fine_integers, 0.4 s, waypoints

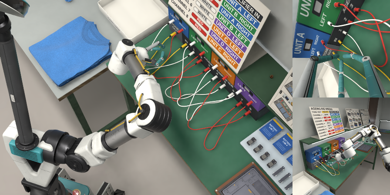R 708 -333 83, 73 -33 -60, -48 39 -79, 14, tips 0 -14 200, 12 6 200, -11 6 200. Base. Camera -341 -785 1829, 41 22 -89, 33 -94 -9
70805,-33341,8342,-11422,21212,-9504,1364,0,-1381,19987,1153,649,19980,-1087,642,19986,0,0,0

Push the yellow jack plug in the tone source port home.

77162,-32461,5320,-11434,21071,-9479,1400,0,-1385,19993,1191,658,19995,-1117,668,19998,5,-2,-1
